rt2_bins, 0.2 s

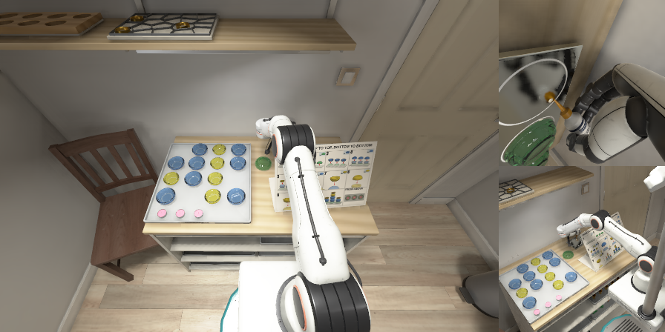R 853 -129 60, 2 -94 -35, 88 18 -44, 27, tips 22 40 177, 34 87 178, 9 88 178, -14 60 80, -31 59 73. Base. Head 0 50. Camera 20 157 828, 64 0 -77, 0 -100 0

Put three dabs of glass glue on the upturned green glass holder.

0 127 128 132 128 128 128 232 128 125 129 129 130 128 128 129 128 128 129 127 128 128 128 128 128 128 128 128
